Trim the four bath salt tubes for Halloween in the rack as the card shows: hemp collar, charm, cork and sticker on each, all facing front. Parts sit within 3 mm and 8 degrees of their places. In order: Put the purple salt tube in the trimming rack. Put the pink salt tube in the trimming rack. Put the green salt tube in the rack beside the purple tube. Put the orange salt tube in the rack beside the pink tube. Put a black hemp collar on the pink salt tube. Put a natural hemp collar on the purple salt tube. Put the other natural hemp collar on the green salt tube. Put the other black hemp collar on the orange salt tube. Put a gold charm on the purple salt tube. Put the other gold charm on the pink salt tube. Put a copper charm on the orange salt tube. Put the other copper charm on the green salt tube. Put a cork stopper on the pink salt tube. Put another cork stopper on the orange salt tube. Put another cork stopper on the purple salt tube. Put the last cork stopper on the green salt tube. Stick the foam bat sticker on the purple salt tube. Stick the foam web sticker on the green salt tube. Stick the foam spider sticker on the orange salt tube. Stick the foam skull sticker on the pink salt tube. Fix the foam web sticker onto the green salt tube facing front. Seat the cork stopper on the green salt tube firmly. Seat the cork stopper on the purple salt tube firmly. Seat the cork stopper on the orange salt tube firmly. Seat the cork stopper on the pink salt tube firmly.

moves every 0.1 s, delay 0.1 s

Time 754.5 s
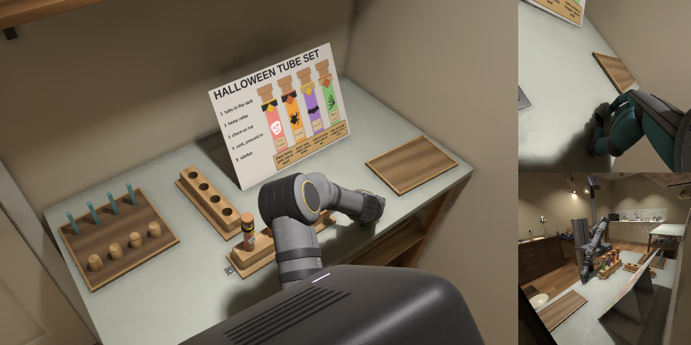C548 R584743426505600505567493573014t514521590i514558591m505537562e521647364

hold
R500501500
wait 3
Rt500504501i500495500
hold
hold
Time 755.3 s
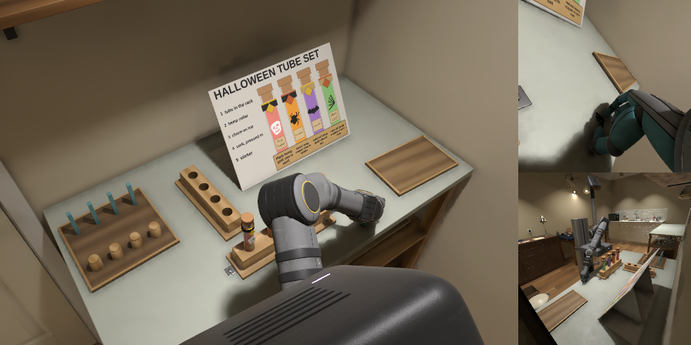C548 R584743426505600505567493573013t514521590i514557591m505537562e521647364

Rt500503500i500495500
Ri500495500
R501500501t500502500
Rt500502500i500495500
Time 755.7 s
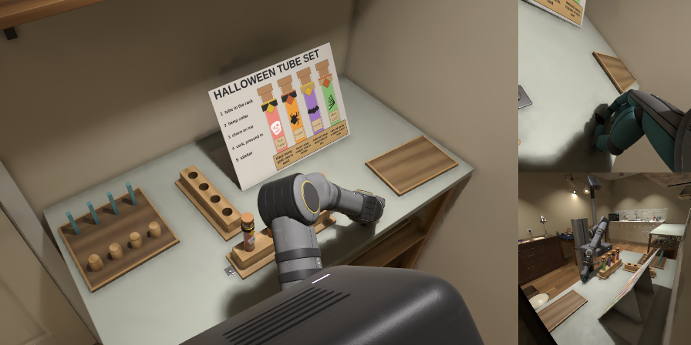C548 R584743426505600505567493573006t514525590i515551592m505537562e520647364

Rt500498501i500499500
R500501500t500501500i500498499m500500499
Rt500502499m500500497
Ri500497499
Rm500500497
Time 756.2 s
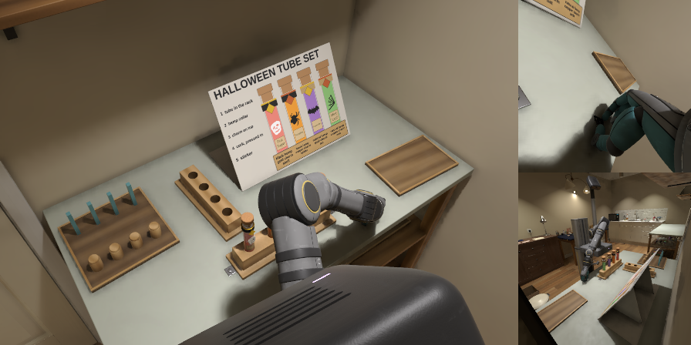C548 R584743426505600505567493573004t514526590i515549592m505537562e520647364

Rm500500497
hold
hold
hold
hold
R500500500
hold
R500501500
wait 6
R500500501500498500500
R501500502500495500500
